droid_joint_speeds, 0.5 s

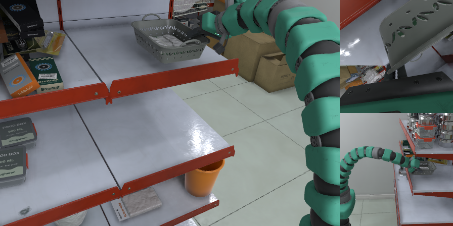R joints 35 9 -7 15 60 18 -32, 748 -151 410, 81 23 -54, 1 92 40, 7. Torso joints 214. Camera -33 424 764, 68 -46 -57, -50 -86 9

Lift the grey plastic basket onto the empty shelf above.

[-0.04, 0.08, -0.01, -0.05, -0.01, -0.04, 0.02, 1.00, 0.000]
